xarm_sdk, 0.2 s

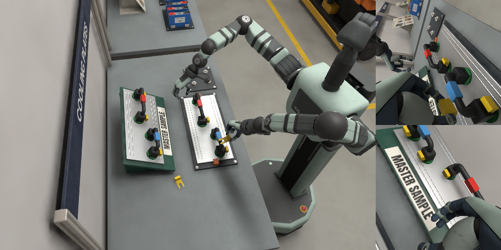R 512 -412 151, 0 0 -100, 100 1 0, 35, tips 13 15 105, 20 63 105, 5 63 106, -8 34 55. L 423 -95 150, 42 0 -91, 0 100 0, 13, tips 13 -21 104, 13 -56 105, 6 -38 53, -9 -36 47. Base. Camera 899 488 1199, -25 -55 -80, -91 42 0
right.set_servo_cartesian([511.9, -412.3, 151.4, 179.9, 0.0, 90.5])
right.set_gripper_position(370)
right.move_thumb(12.9, 15.3, 104.6)
right.move_index(20.0, 62.8, 105.3)
right.move_middle(5.1, 63.2, 105.6)
right.move_ring(-8.3, 33.5, 55.4)
left.set_servo_cartesian([422.6, -94.9, 150.2, -179.8, 25.0, 179.8])
left.set_gripper_position(136)
left.move_thumb(12.6, -21.3, 104.2)
left.move_index(12.9, -55.9, 105.1)
left.move_middle(5.7, -37.7, 52.7)
left.move_ring(-8.7, -35.9, 47.1)
base.move(0.0, 0.0, 0.0)

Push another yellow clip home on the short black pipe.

right.set_servo_cartesian([512.1, -412.1, 151.4, 179.9, 0.0, 90.5])
right.set_gripper_position(368)
right.move_thumb(12.5, 15.2, 104.6)
right.move_index(20.0, 62.4, 105.3)
right.move_middle(5.1, 63.3, 105.5)
right.move_ring(-8.3, 33.5, 54.6)
left.set_servo_cartesian([376.7, -127.0, 139.5, -179.9, 25.0, 172.3])
left.set_gripper_position(0)
left.move_thumb(13.2, -32.2, 101.8)
left.move_index(14.6, -45.7, 102.2)
left.move_middle(5.7, -37.7, 52.6)
left.move_ring(-8.7, -36.0, 47.0)
